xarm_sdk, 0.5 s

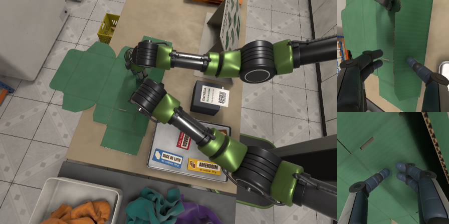R 796 -194 20, 6 -3 -100, -86 50 -7, 12, tips 0 -15 145, 12 14 146, -12 14 147. L 730 -44 71, 55 -27 -79, -81 7 -58, 47, tips 0 36 145, 12 -28 146, -12 -28 147. Base. Camera 590 201 727, 3 -34 -94, -97 -24 5
right.set_servo_cartesian([795.8, -194.2, 20.3, -175.9, 0.3, -119.8])
right.set_gripper_position(80)
right.move_thumb(0.0, -15.1, 145.4)
right.move_index(11.5, 13.9, 146.5)
right.move_middle(-11.5, 14.0, 146.5)
left.set_servo_cartesian([730.1, -43.6, 70.7, -143.8, -10.3, -102.7])
left.set_gripper_position(313)
left.move_thumb(0.0, 36.0, 145.4)
left.move_index(11.5, -27.5, 146.5)
left.move_middle(-11.5, -27.7, 146.9)
base.move(0.0, 0.0, 0.0)

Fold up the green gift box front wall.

right.set_servo_cartesian([793.4, -194.7, 9.2, -176.2, 0.1, -119.9])
right.set_gripper_position(128)
right.move_thumb(0.0, -15.3, 145.5)
right.move_index(11.5, 21.4, 149.3)
right.move_middle(-11.5, 20.6, 149.5)
left.set_servo_cartesian([737.7, -44.7, 63.0, -143.4, -10.3, -102.6])
left.set_gripper_position(299)
left.move_thumb(0.0, 34.0, 145.4)
left.move_index(11.5, -28.0, 146.9)
left.move_middle(-11.5, -27.3, 146.9)
base.move(0.0, -0.1, 0.0)
